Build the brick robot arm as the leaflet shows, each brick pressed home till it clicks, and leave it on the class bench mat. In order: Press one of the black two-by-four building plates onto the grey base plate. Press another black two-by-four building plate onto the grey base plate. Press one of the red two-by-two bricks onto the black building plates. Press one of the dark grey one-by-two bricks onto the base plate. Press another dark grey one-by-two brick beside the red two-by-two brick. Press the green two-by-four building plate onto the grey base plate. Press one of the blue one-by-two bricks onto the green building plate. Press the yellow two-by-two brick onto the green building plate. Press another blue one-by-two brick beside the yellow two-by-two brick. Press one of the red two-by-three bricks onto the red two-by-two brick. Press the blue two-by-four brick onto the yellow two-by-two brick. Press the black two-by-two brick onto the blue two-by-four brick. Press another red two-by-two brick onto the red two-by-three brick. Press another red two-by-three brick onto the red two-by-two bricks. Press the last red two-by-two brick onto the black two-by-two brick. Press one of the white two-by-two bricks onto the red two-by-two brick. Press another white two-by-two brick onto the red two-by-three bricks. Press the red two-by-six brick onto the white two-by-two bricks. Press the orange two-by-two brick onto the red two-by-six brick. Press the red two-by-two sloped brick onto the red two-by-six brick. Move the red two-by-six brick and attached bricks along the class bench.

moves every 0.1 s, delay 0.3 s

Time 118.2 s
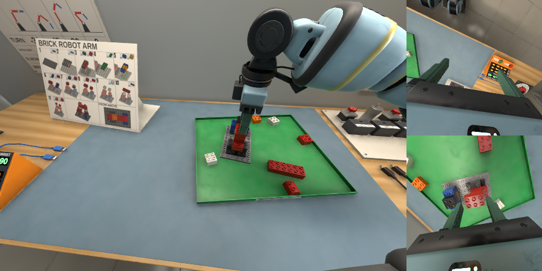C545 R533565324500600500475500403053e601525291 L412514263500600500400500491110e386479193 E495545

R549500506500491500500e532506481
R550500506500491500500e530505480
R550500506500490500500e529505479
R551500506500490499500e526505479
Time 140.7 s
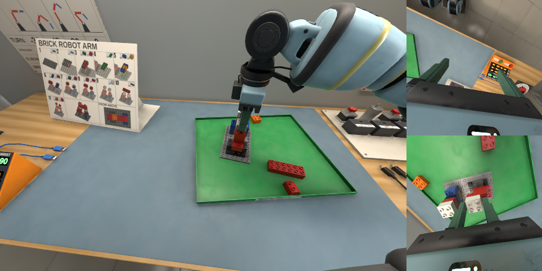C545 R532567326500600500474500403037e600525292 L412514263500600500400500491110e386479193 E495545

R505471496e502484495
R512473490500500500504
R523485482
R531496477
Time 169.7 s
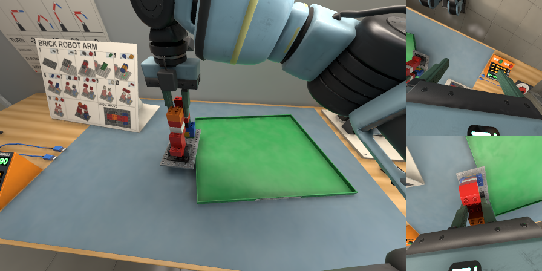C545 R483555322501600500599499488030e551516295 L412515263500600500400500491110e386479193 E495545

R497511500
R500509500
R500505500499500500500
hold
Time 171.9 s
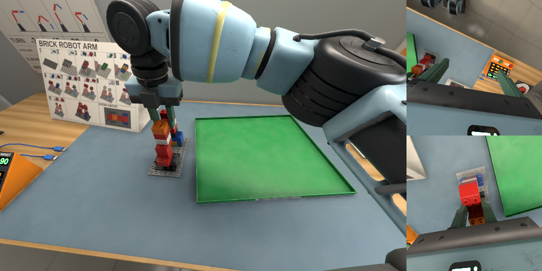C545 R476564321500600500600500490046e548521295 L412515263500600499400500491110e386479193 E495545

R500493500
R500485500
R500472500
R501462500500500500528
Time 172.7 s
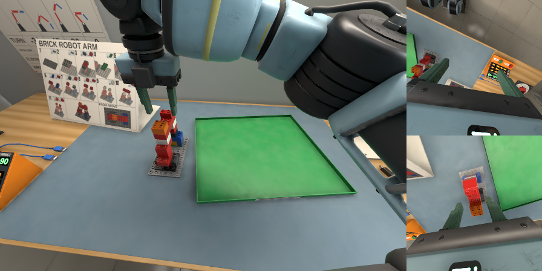C545 R478548321500600500600500490069e547513293 L412515263500600499400500491110e386479193 E495545

R530488500
R520494500
R509498500
hold
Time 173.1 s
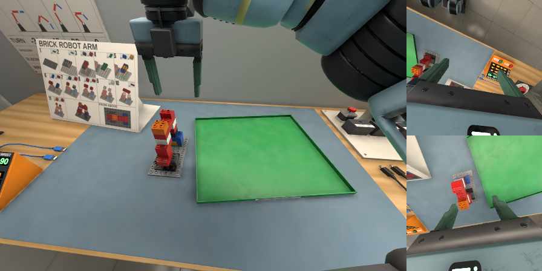C545 R491538321499600500600501490079e558508293 L412515263500600500400500491110e386479193 E495545

hold
hold
hold
hold
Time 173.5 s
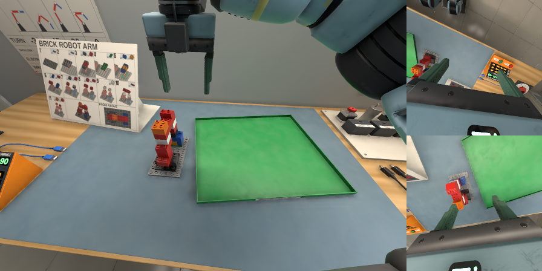C545 R493538321500600500600500490079e561508293 L412515263500600500400500491110e386479193 E495545

hold
hold
hold
hold
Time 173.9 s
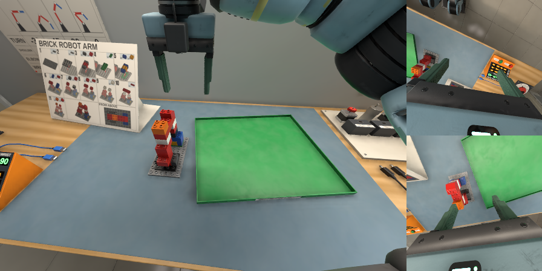C545 R493538321500600500600500490079e560508293 L412515263500600500400500491110e386479193 E495545

hold
hold
hold
hold
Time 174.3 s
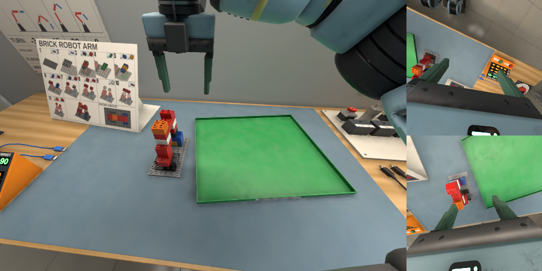C545 R493538321500600500600500490079e560508293 L412515263500600500400500491110e386479193 E495545

done
